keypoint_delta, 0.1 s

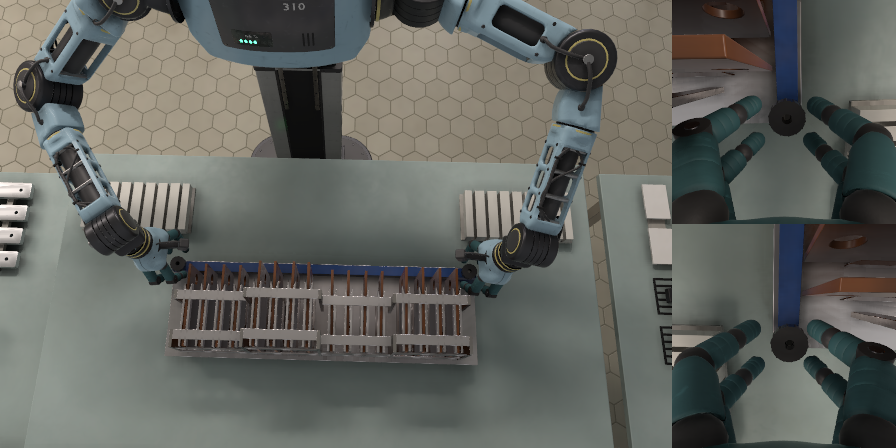R -343 1154 292, 22 97 -1, 1 -1 -100, 38, tips 19 -27 131, 19 27 132, -19 26 131, -19 -26 131. L 276 1153 267, -23 97 1, 7 1 100, 37, tips 18 27 131, 19 -26 131, -19 -26 131, -19 26 131. Base. Camera 1243, -1 95 31, 100 1 0

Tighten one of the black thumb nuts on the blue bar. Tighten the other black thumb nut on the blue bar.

R498501513509498496506499505i500500500m500500499r500500500 L504501487490499489495500511t500500500i500499499m500500500r500500500
